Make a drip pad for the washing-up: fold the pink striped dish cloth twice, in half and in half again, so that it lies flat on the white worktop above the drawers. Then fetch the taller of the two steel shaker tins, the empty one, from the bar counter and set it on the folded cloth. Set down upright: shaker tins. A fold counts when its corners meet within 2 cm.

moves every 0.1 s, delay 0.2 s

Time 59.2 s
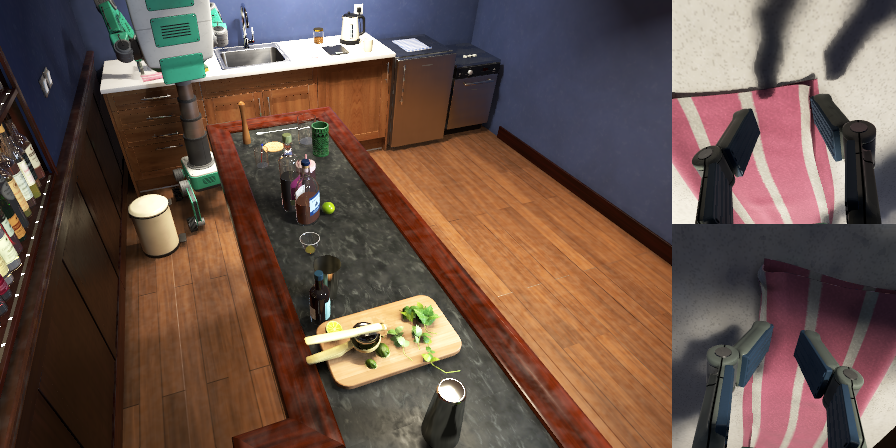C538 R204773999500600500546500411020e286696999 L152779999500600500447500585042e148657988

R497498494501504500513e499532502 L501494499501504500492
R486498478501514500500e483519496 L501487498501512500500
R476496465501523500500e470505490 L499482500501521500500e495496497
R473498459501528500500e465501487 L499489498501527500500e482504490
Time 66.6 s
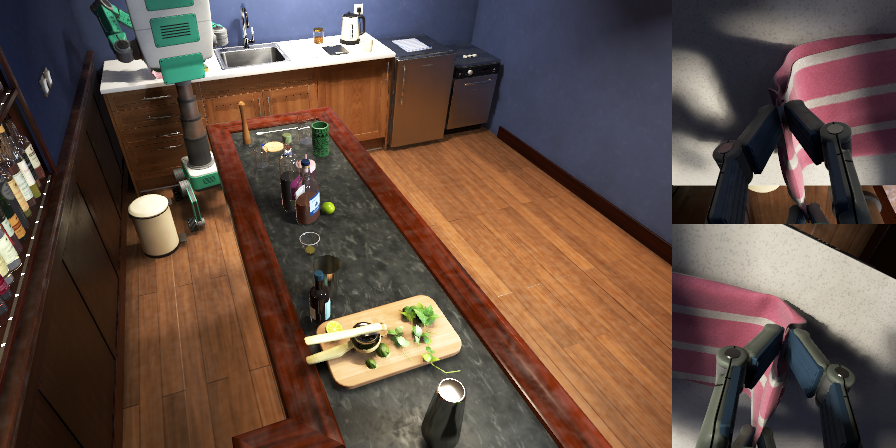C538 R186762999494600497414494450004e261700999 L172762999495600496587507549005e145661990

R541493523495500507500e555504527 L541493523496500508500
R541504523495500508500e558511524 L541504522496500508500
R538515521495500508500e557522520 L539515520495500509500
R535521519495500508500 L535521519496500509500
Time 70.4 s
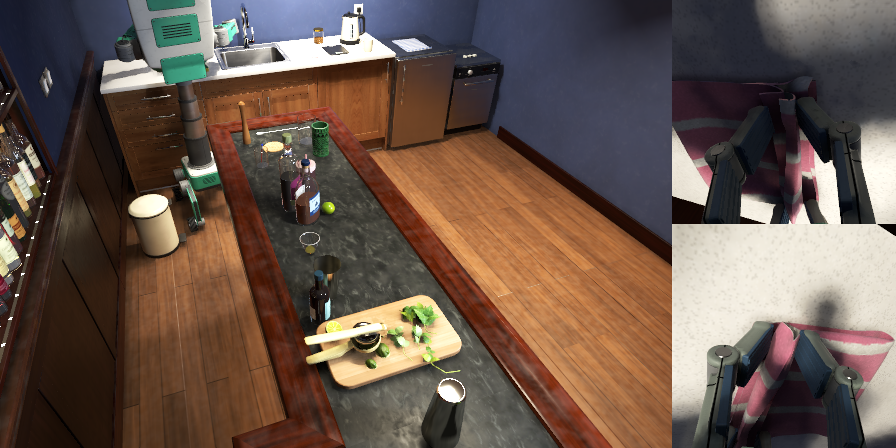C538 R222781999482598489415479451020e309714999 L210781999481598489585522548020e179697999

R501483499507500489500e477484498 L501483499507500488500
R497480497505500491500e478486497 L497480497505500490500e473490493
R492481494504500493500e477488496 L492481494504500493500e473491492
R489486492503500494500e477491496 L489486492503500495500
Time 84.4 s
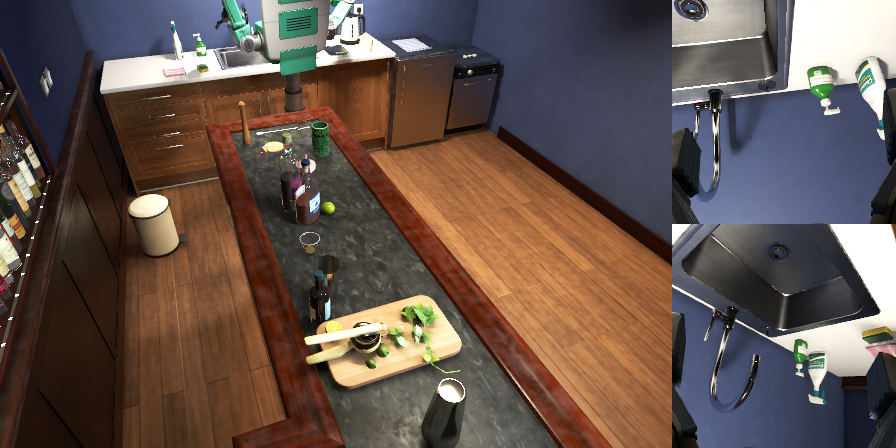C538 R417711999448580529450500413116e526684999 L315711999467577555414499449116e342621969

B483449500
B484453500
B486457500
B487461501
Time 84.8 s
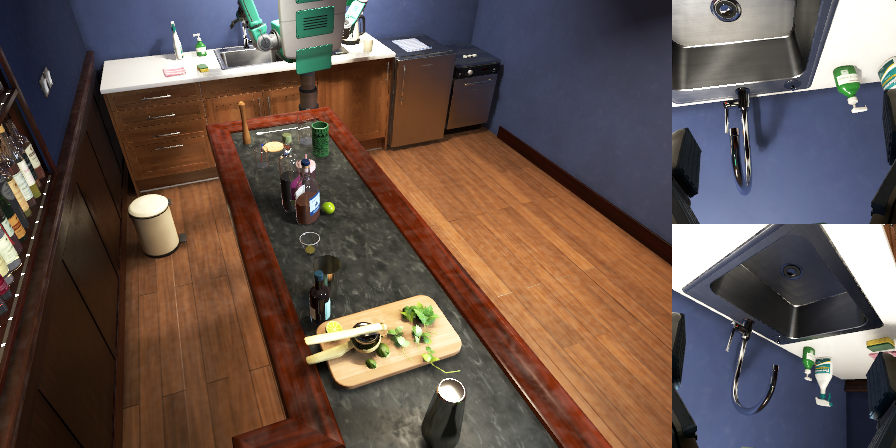C538 R439711999448580529451500413116e548684999 L337711999467577555414499449116e364621973

B489466501
B490471500
B492476500
B494481500
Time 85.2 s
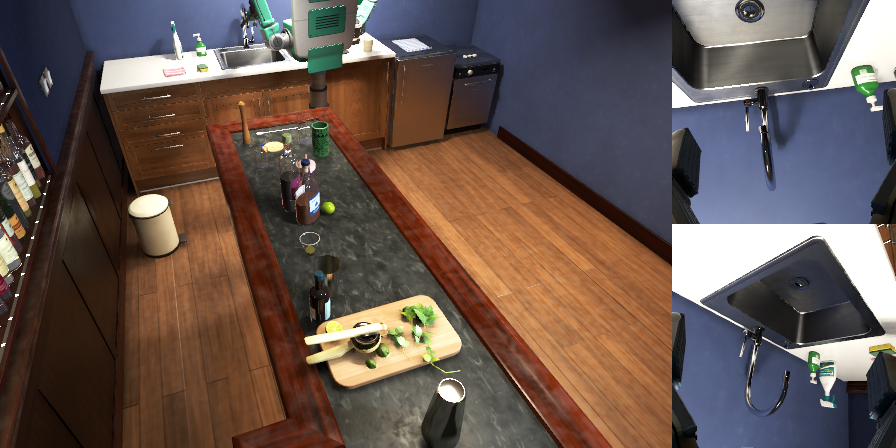C538 R457711999448580529451499413116e562684999 L355711999467577555414499449116e379621976

B496486500
B497492500
hold
B497499500
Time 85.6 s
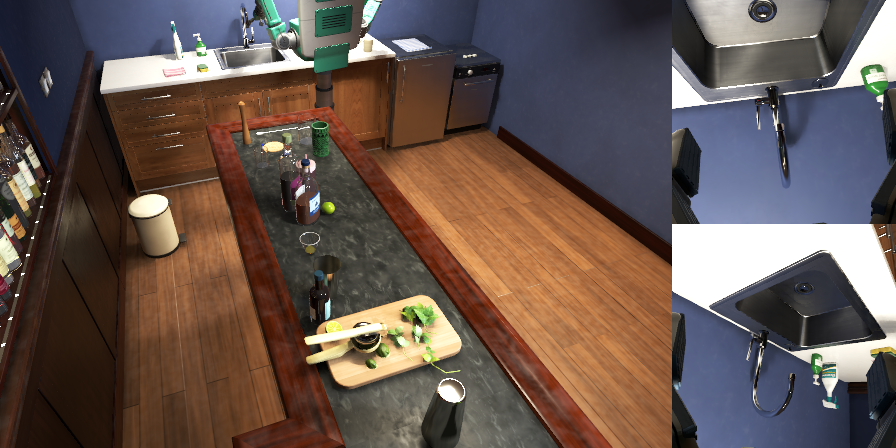C538 R463711999448580529451499413116e569684999 L361712999467577555414499449116e385621977

B492497501
B485495503
B480492504
B474490504
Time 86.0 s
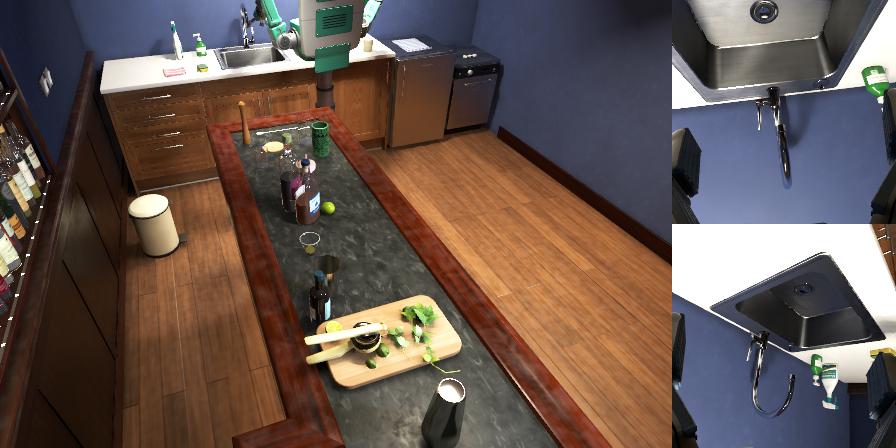C538 R463711999448580529451500413116e571684999 L361712999467577555414500449116e387621974

B468488504
B462487505
B458485507
B453483508
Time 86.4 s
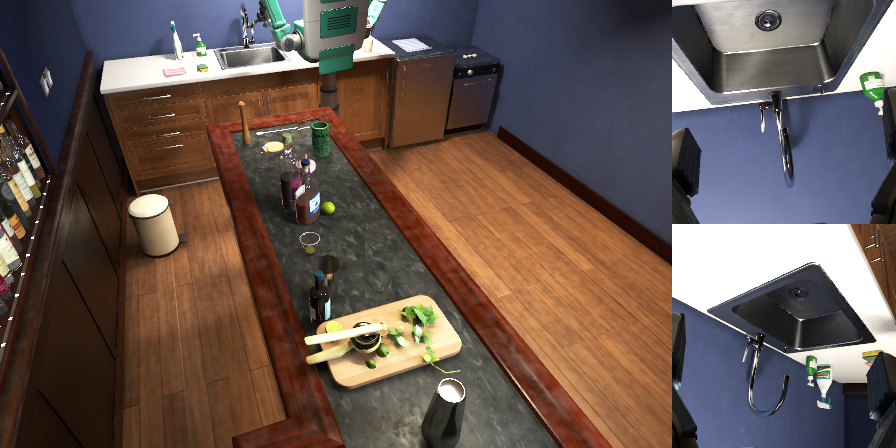C538 R472711999448580529452500412116e580684999 L370712999466577555415500448116e398621965

B449482508
B444480508
B440478509
B437477509
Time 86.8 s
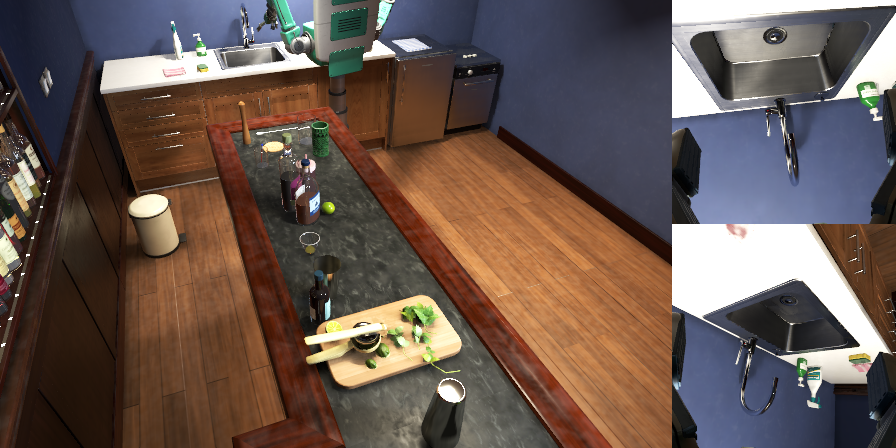C538 R487711999447580527454500411116e594684999 L387712999465577554416500446116e416621949

B435476510
B432475510
B429474511
B428474511
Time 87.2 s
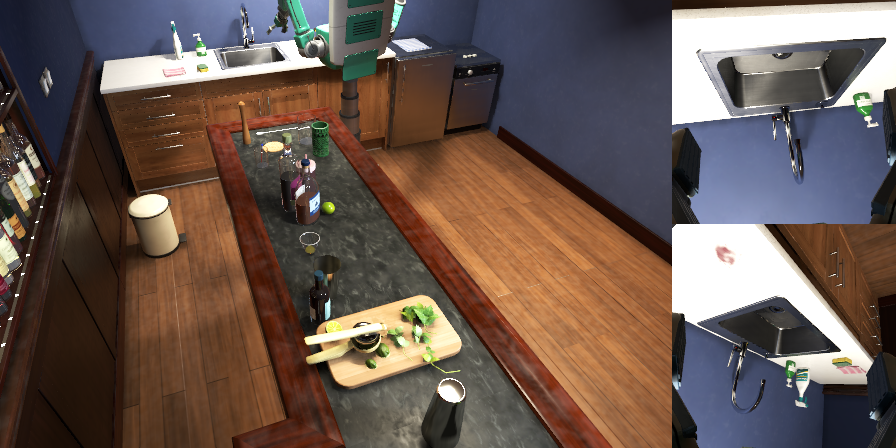C538 R507711999446580526457500410116e613684999 L407712999464577553417500444116e439621930

B427473511
B426473511
B426473511
B427473511
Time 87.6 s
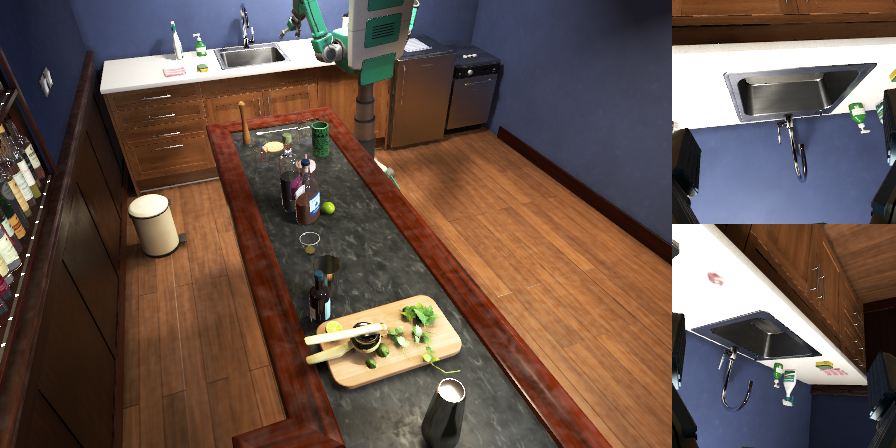C538 R527711999445580524459500409116e635684999 L428712999462577552419500441116e466621908

B427473511
B428474511
B430475511
B433476510
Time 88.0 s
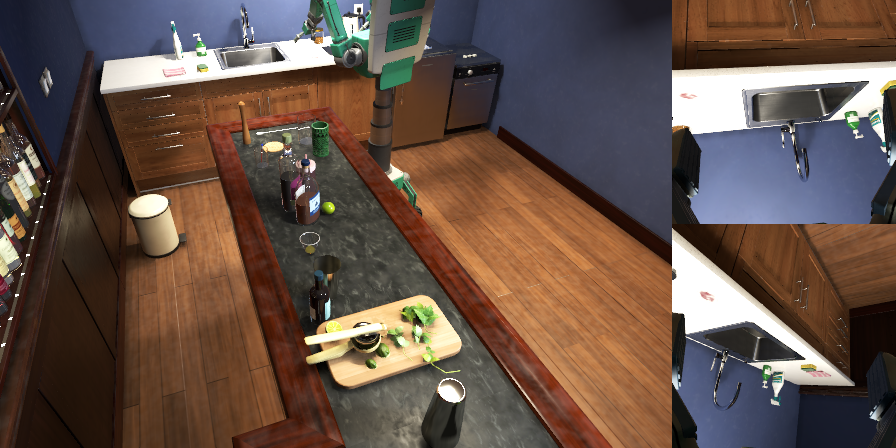C538 R550711999445580523462500408116e657684999 L453712986460577551421500439116e493621888

B436476510
B439477509
B443479509
B446481508
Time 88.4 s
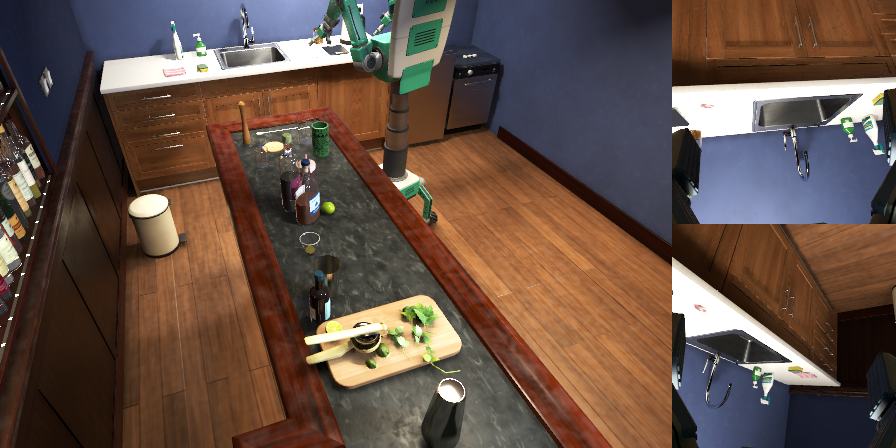C538 R574711999444580521465500406116e677684999 L478712964459577549423499436116e518621870

B450482508
B455484507
B460486506
B465488505
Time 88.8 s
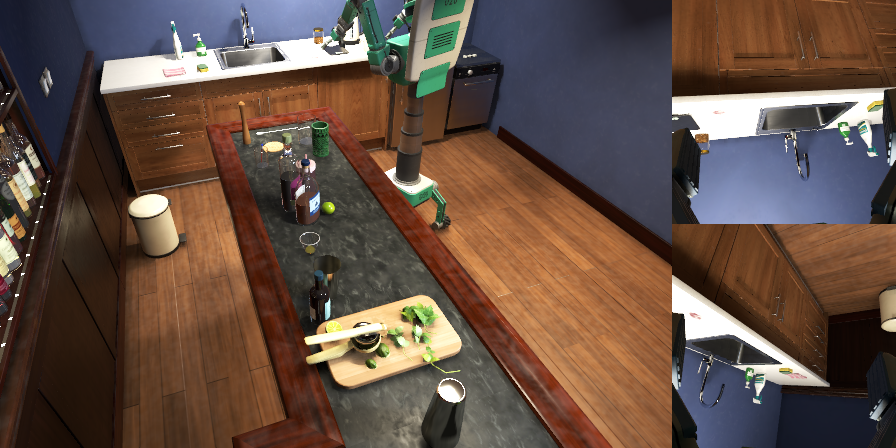C538 R590711999443580519467500406116e693684999 L496711950458577548424499435116e538621857

B471489504
B477491504
B482493503
B488496502
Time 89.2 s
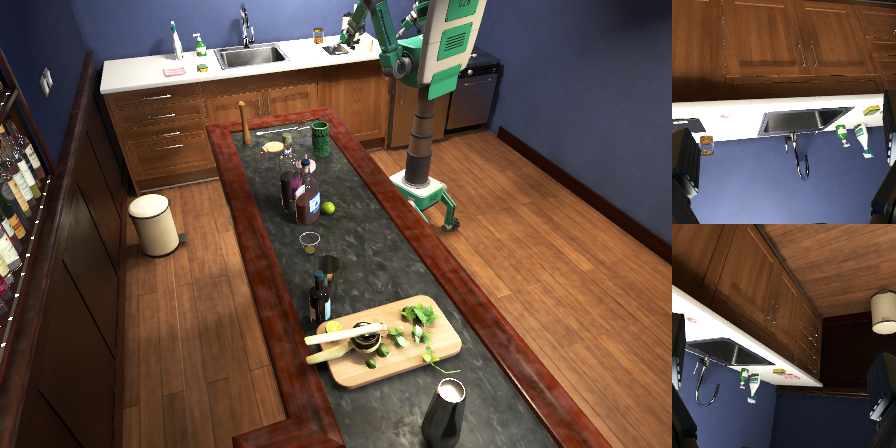C538 R600711997443580519468500405116e703684999 L507711942457577548425499434116e550621849

B494498501
B497501501
B496504502
B492508504
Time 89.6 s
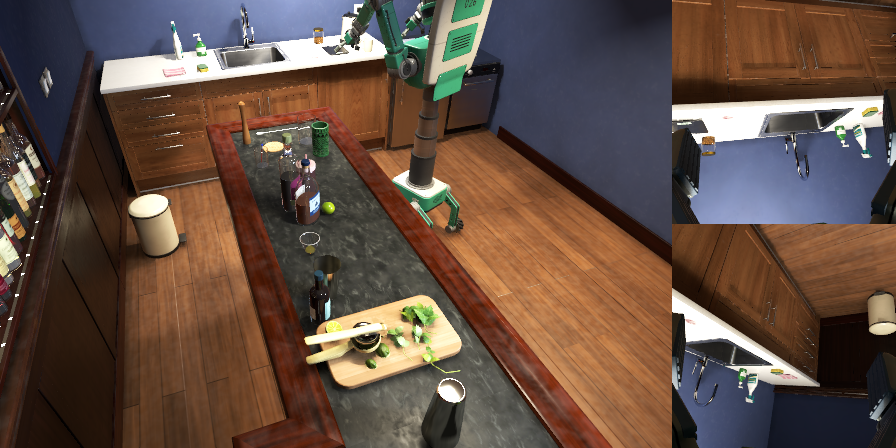C538 R603711995443580518469500405116e705684999 L510711940457577548426499433116e553621847

B488511507
B483515510
B479519512
B475522514
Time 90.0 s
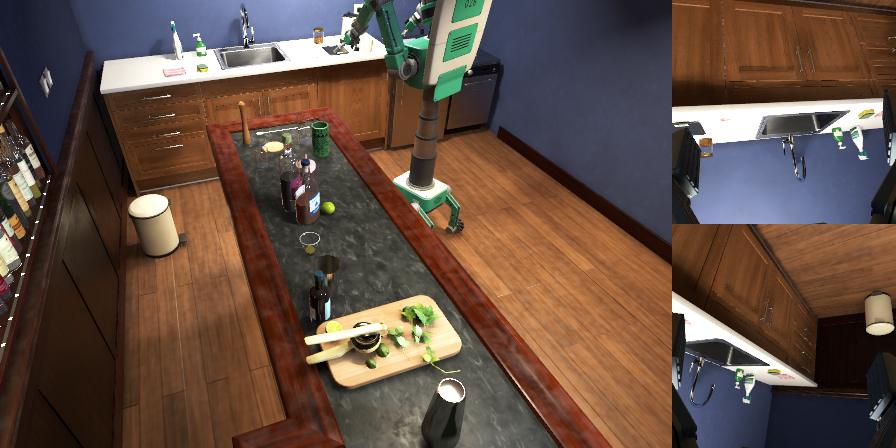C538 R601711990443580517470499405116e702684999 L509712933456577547427499432116e554621839

B471525516
B467528519
B463531521
B460534523
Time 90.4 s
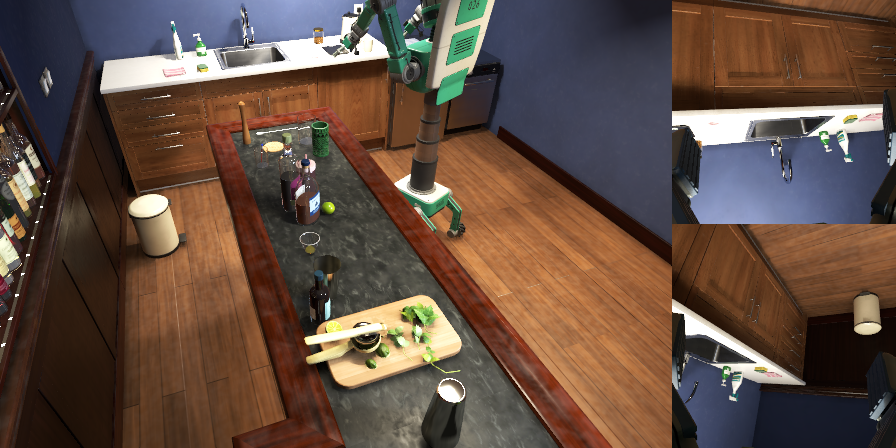C538 R596711971442580515475500403116e696684999 L507712910454577545430499429116e556621819

B457537524
B454540526
B451542527
B449544528
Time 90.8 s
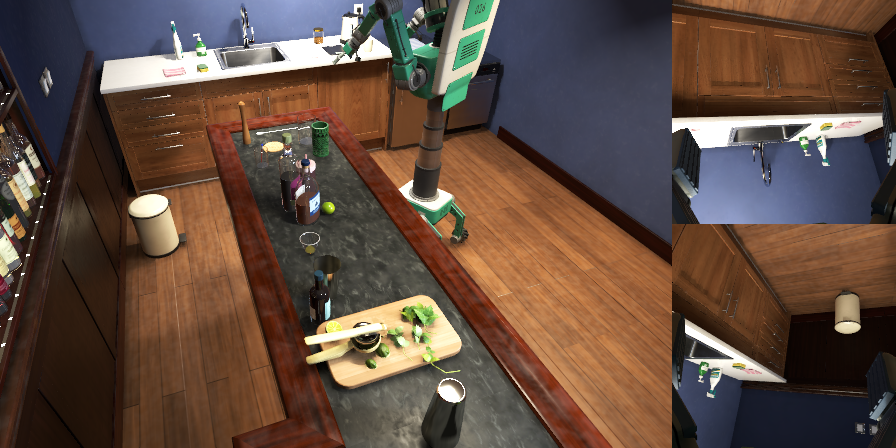C538 R591711945441580511482500402116e689684989 L506712878451577541435499424116e562621791

B447545530
B445547531
B443548532
B441549533
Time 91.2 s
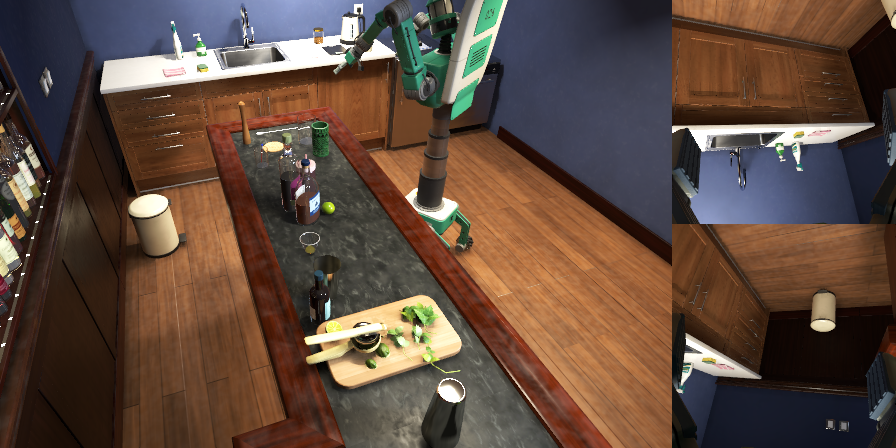C538 R587711912441580506490500401116e681684964 L508712838448577537442499419116e571621757

B440550534
B440551534
B440551534
B439551534
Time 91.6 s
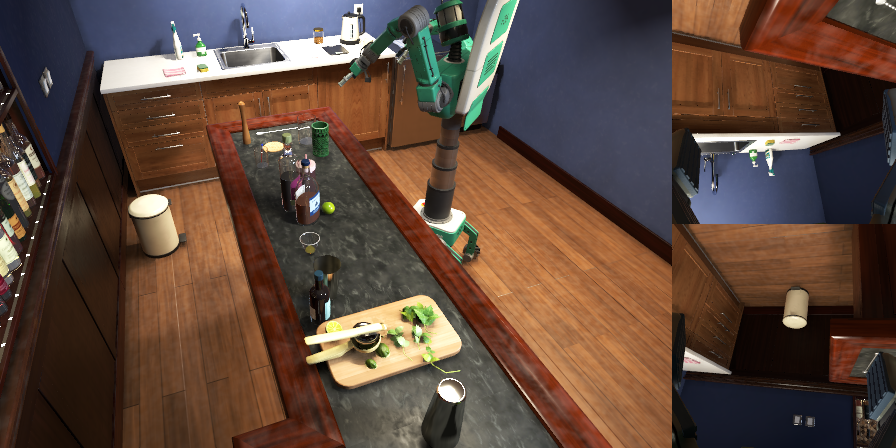C538 R587711876440580500499500400116e675684936 L515711794444577532450500414116e585621719

B439551534
B440551533
B441550533
B442549532
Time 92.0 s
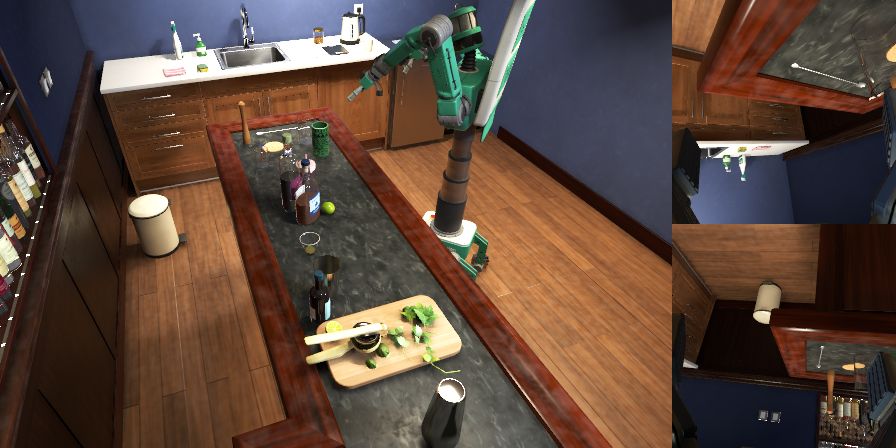C538 R589711842441580495508500400116e672684907 L524712755442577527457500410116e603621682

B443547532
B445546531
B447545530
B450543528
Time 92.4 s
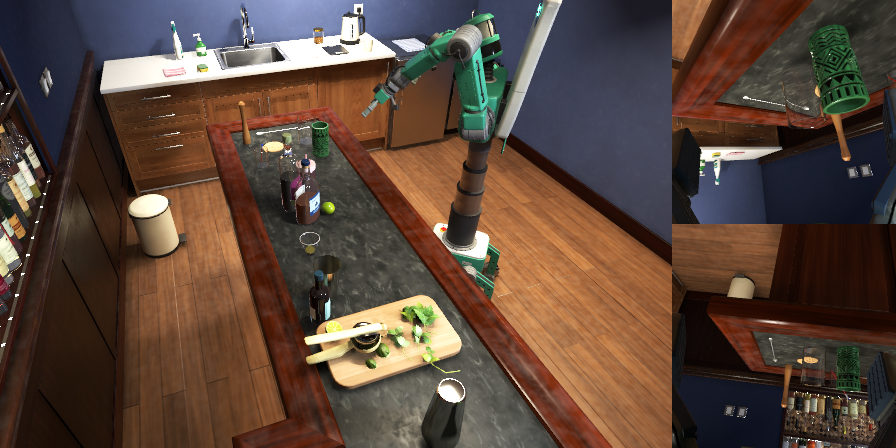C538 R594711807441580490517500401116e671684879 L538712714440577522466500406116e623621649

B452541527
B455538525
B458536523
B462533522
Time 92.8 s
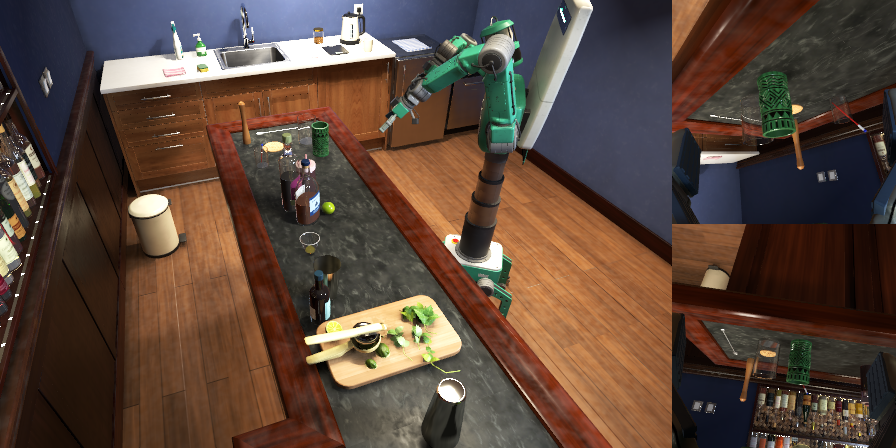C538 R602711773442580485526500403116e672684855 L555712676438577517474500403116e642621623

B465530520
B469527518
B472524516
B476521513
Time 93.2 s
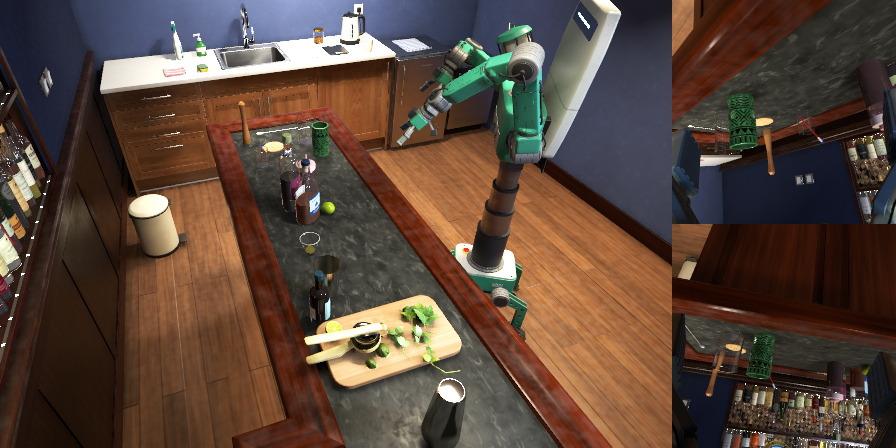C538 R609711754443580482531500405116e674684838 L566712654437577513479500402116e658621604

B480517511
B485514509
B489510507
B493506504
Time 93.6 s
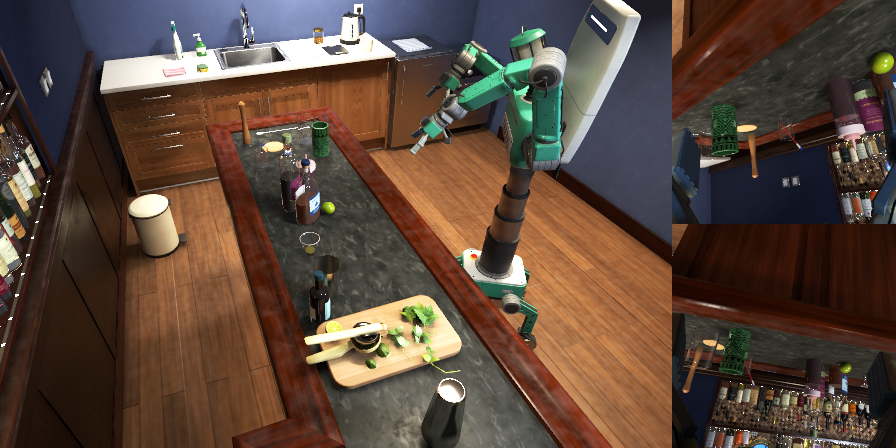C538 R614711740444580480534500406116e676684828 L575712639437577511483500402116e667621593

B497503502
B499504502
B500509504
B499517507
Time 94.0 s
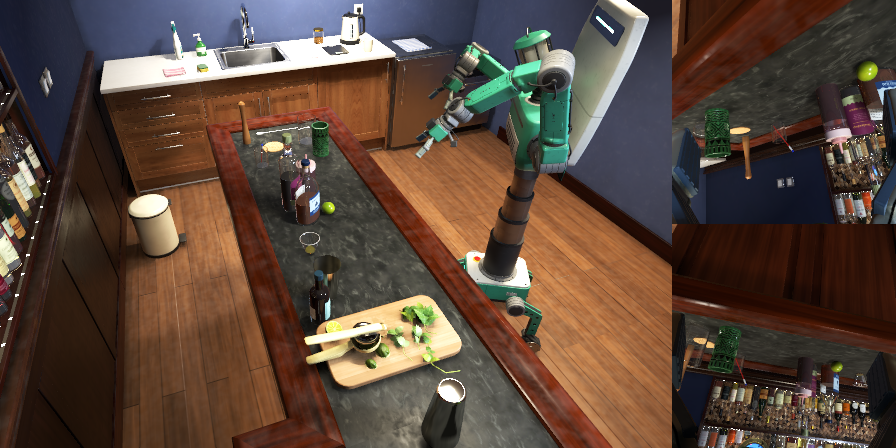C538 R615711737444580479535500406116e676684825 L578712635437577510484500401116e670621591

B499525510
B499532513
B498539516
B498545519
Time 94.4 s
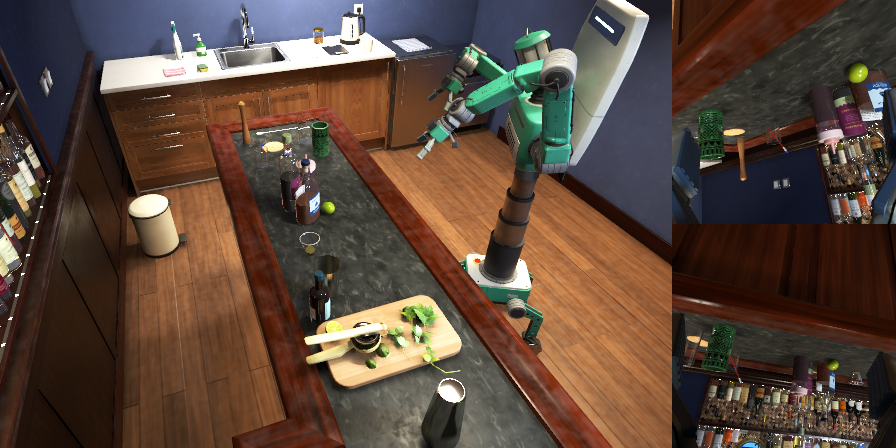C538 R613711727445580477538499407116e670684814 L578711624436577508487499401116e671621580

B497550522
B497555524
B496560526
B496564528
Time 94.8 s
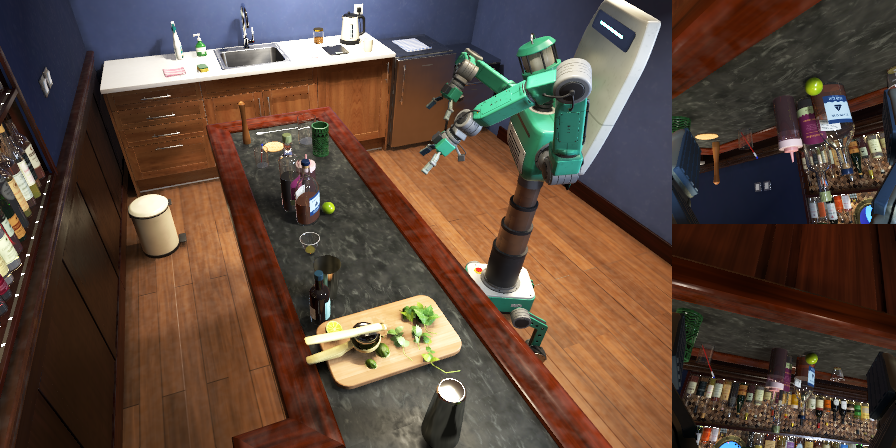C538 R608711703446580474543500409116e660683791 L579712598436577505492500400116e675621557

B496568530
B495572531
B495575532
B495576533
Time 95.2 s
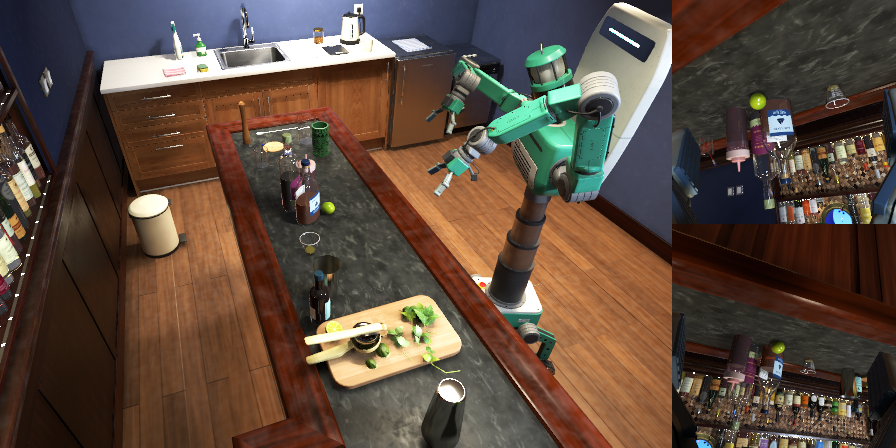C538 R603711663449580469551499414116e648684759 L584712556436577499501499400116e682621527

B495577533
B495577533
B495576533
B495575533
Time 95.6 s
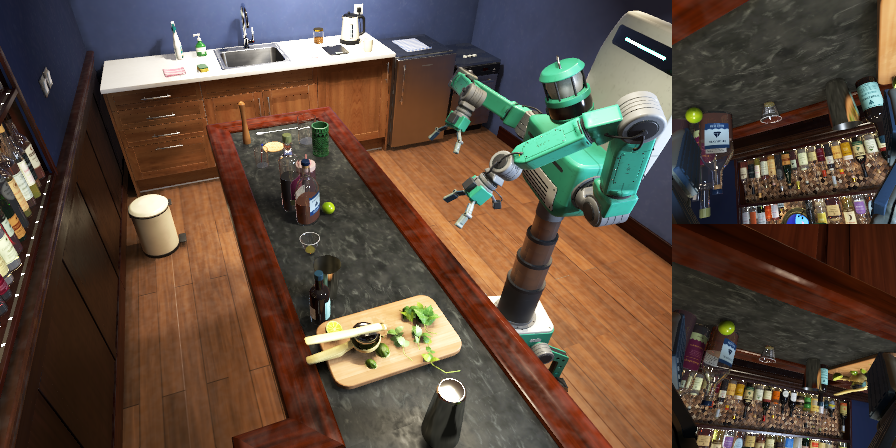C538 R602711621452580465559500419116e638684722 L593712513436577493510500401116e694621494

B495574532
B495572531
B495568530
B496564528
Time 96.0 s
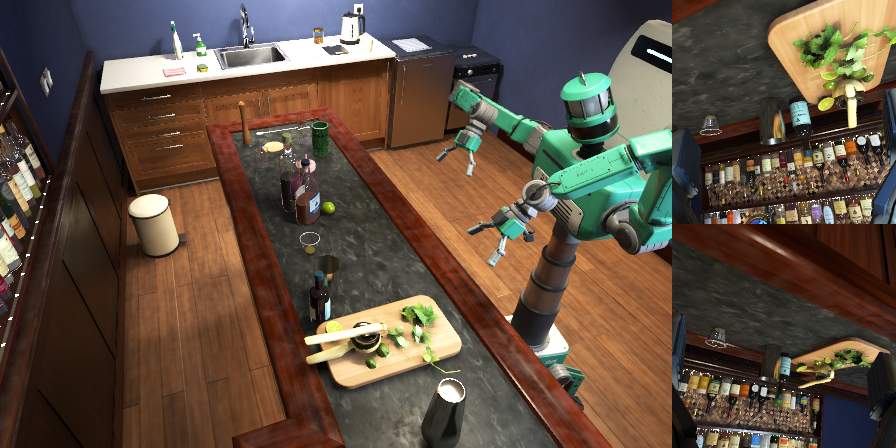C538 R605711581455580461566500425116e632684685 L606712473437577487519500402116e708621463

B497560526
B497555524
B497550522
B498543519
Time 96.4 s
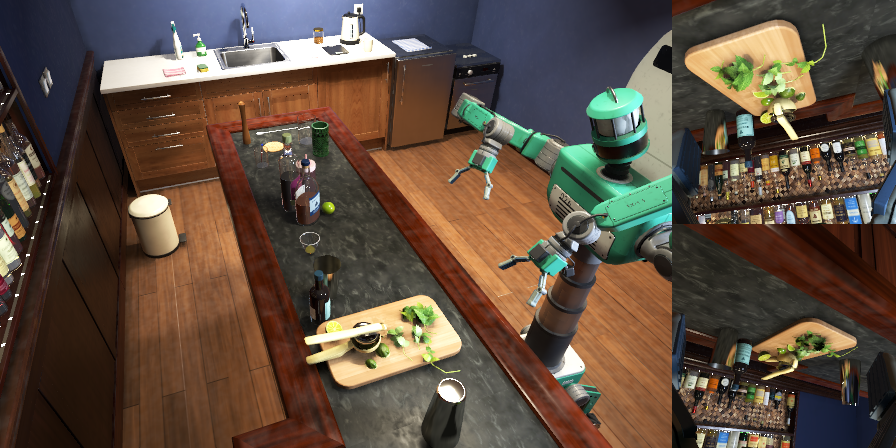C538 R610711547458580458571500430116e629684654 L619712439438577483527500404116e721621438

B498537516
B498530513
B499523510
B500516507
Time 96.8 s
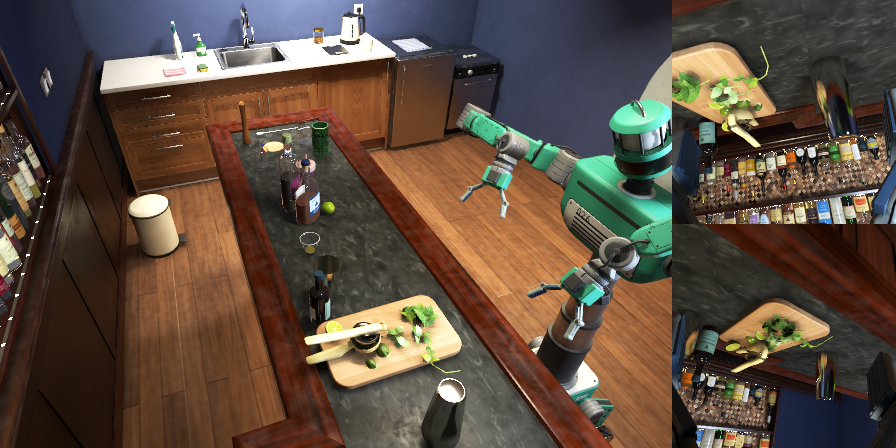C538 R615711527460580456574500433116e629684635 L629712419439577480531500405116e731621424

B500509504
hold
hold
hold
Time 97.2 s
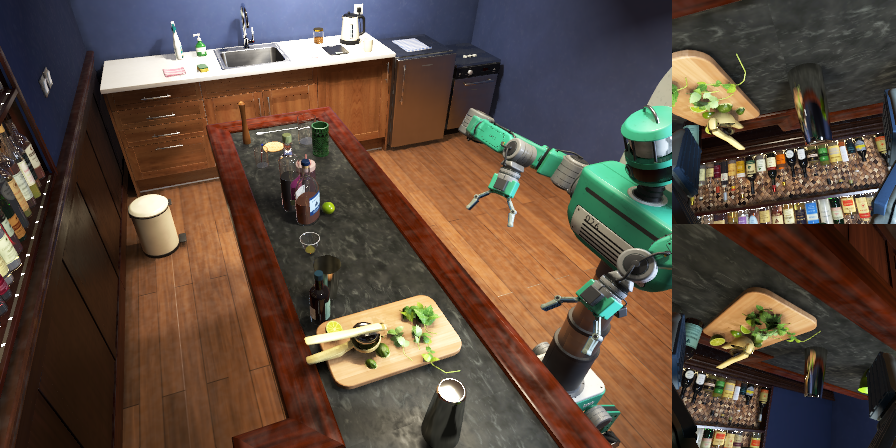C538 R616711521461580455575500434116e629685629 L632712414439577479533500405116e734621420

hold
hold
hold
L490500492
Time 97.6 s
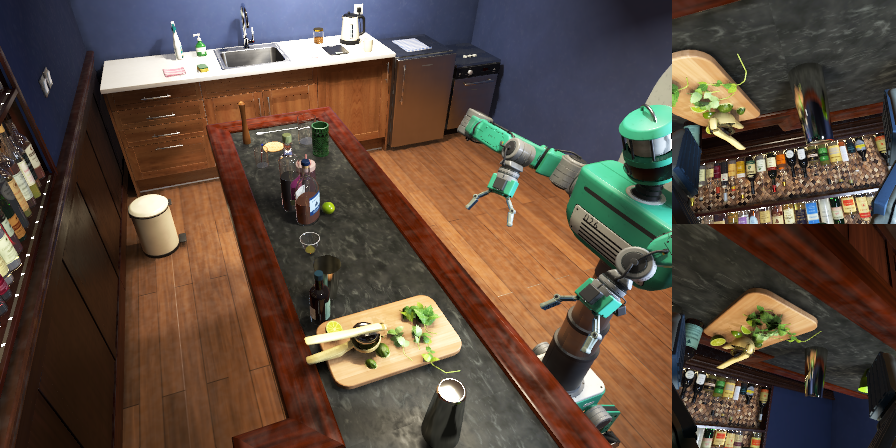C538 R616711522461580455575500434116e628684629 L631712415439577479533499405116e734621419

L477501485
L463503477
L455503473e463522471
L451503470
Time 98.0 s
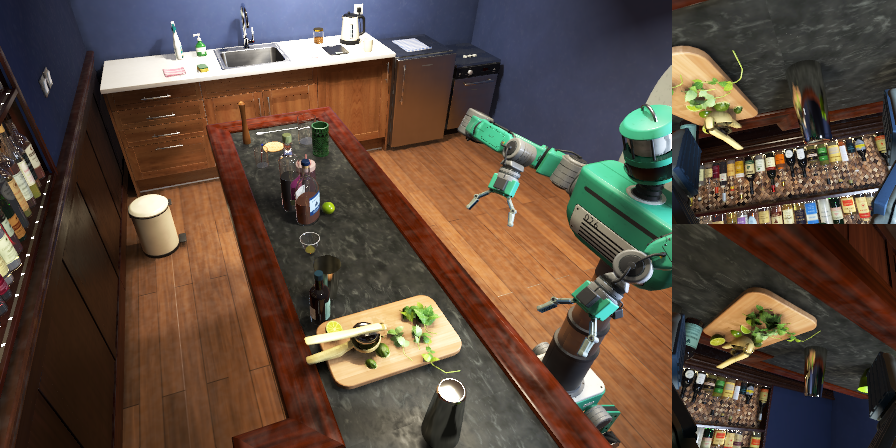C538 R616711522461580455575500434116e628684629 L623712410440577479532499405116e726624415

L451503468
L454503471500501501500
L459502475
L467501479e473527483
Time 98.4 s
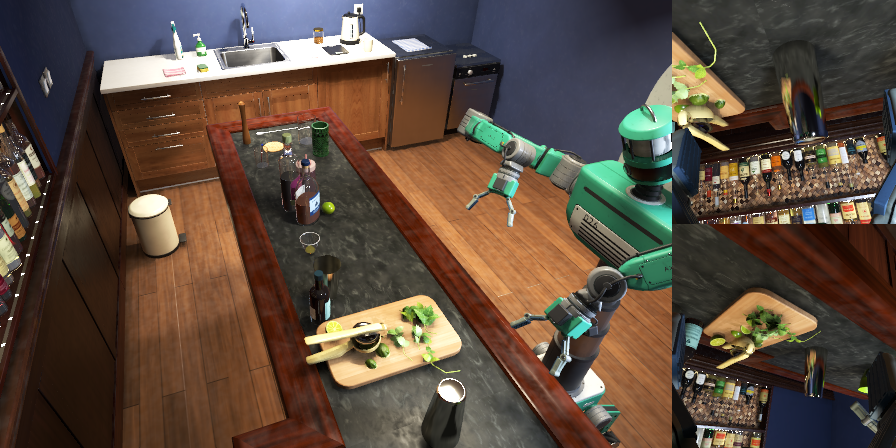C538 R616711522461580455575500434116e628684629 L602714398440577479532500405116e712635403

L474500484
L486499491
L496498497
L501497500500500501500
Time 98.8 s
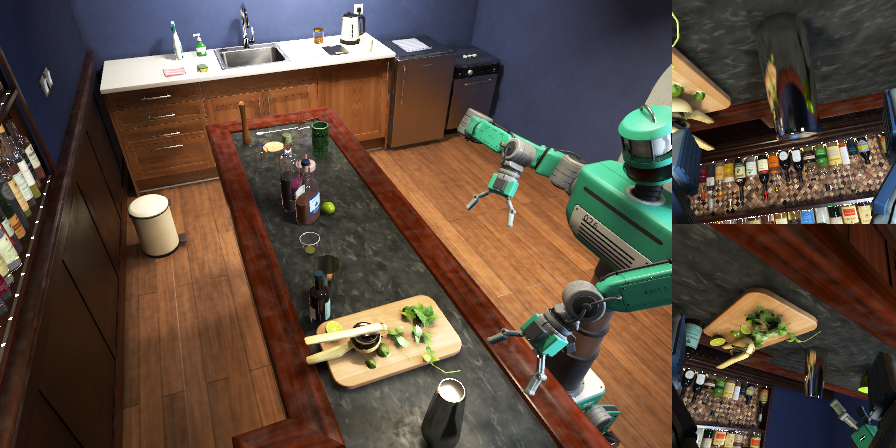C538 R616711522461580455575500434116e628684629 L591716391440577480532500405116e704643398

hold
hold
hold
hold
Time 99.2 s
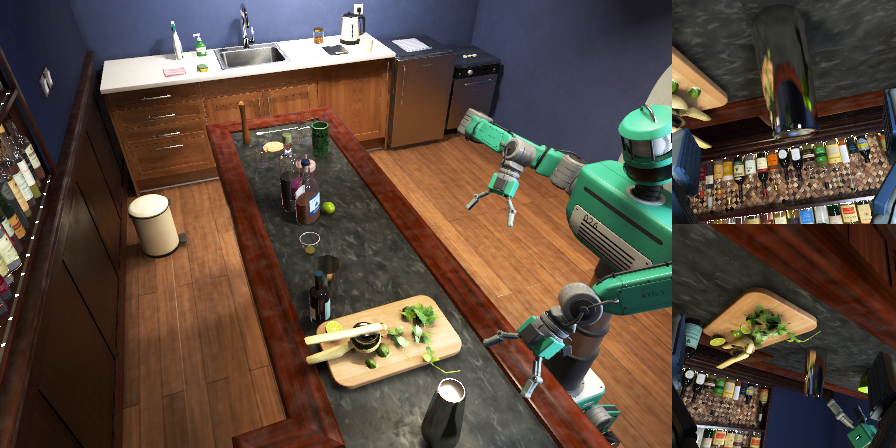C538 R616711522461580455575500434116e628684629 L591715391439577480532500405116e704643398

L502499501
hold
L502498501
hold
hold
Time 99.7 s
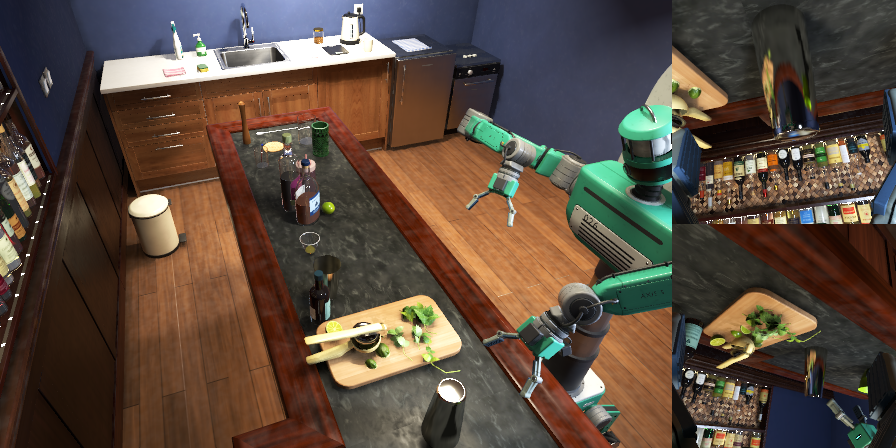C538 R616711522461580455575500434116e628684629 L591715391439577480532500405116e704643398

hold
L489503496
L476508492
L464514488
L459516486
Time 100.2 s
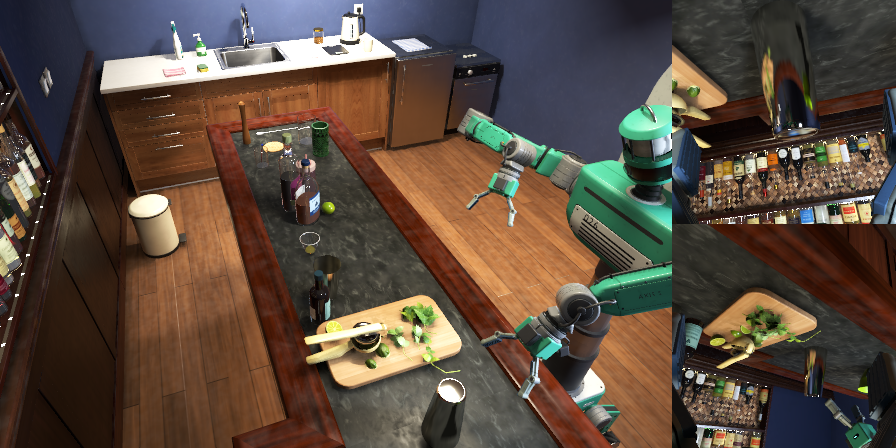C538 R617711522461580455575500434116e628684629 L586717390439577480532500405116e699646398

L459518486
L463519487
L470520490
L477519492
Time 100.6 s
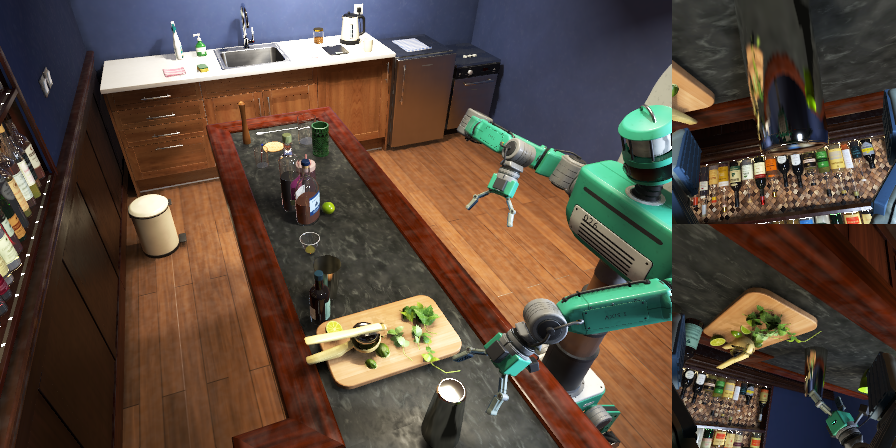C538 R616711522461580455575500434116e628684629 L568726384440577480532500405116e685661398

L485516494
L491511497
L496505498
hold
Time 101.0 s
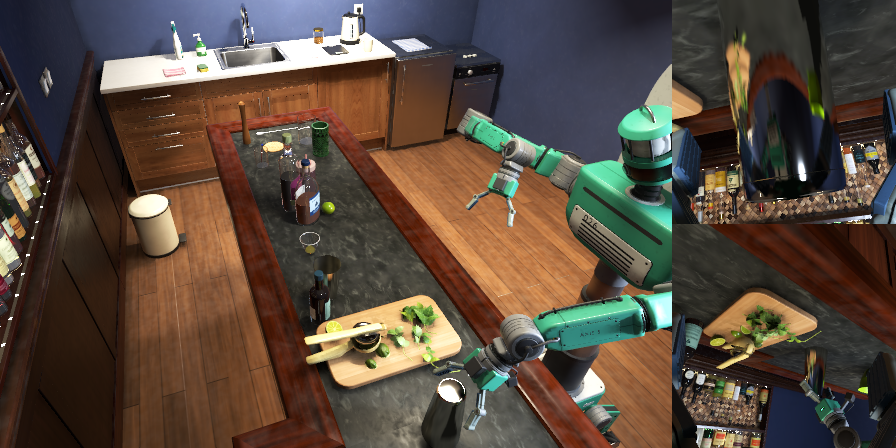C538 R616711522461580455575500434116e628684629 L561732381439577480532500405116e678672400

L502499500
L503498500500500500460
L502498500500500500460
L502498500500500501460
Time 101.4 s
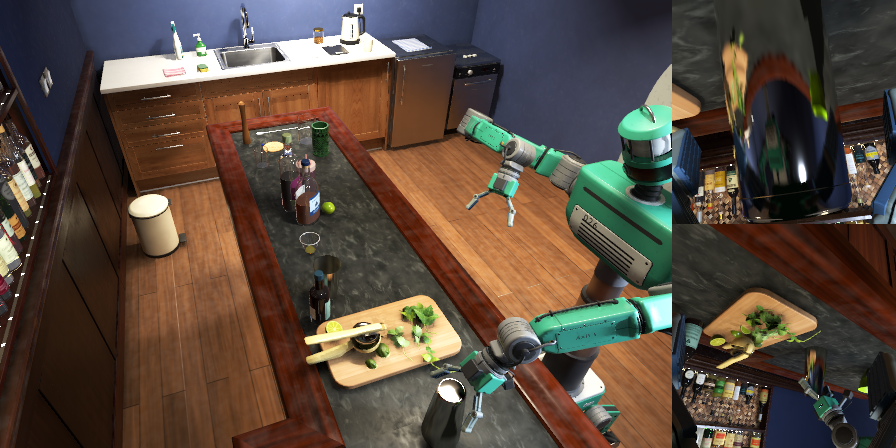C538 R616711522461580455575500434116e628684629 L561733381439577480532500405116e677673400

L502499500500500500460
L502498500500500500460
L502498500500500500474
L502499500
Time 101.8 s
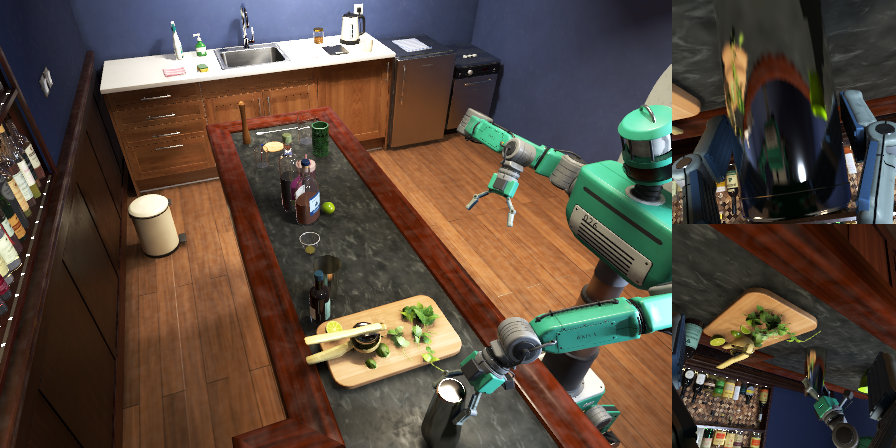C538 R616711522461580455575500434116e628684629 L561733381439577480532500405072e677673400

hold
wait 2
L504488501e500501499
L506475502e503495499
L508459502e508486501
